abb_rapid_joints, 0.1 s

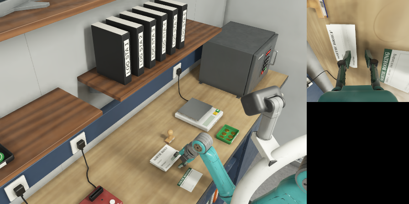R joints -43 16 126 1 -112 89, 704 384 928, 35 35 -87, -61 -61 -50, 40. Camera -235 647 2029, 79 -12 -60, -14 -99 1
MoveAbsJ [-43.1,16.3,125.8,1.2,-112.2,88.8], vmax, fine, tool0;
g_MoveTo 39.7;

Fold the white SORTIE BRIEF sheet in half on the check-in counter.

MoveAbsJ [-43.2,16.3,125.8,1.1,-112.1,88.8], vmax, fine, tool0;
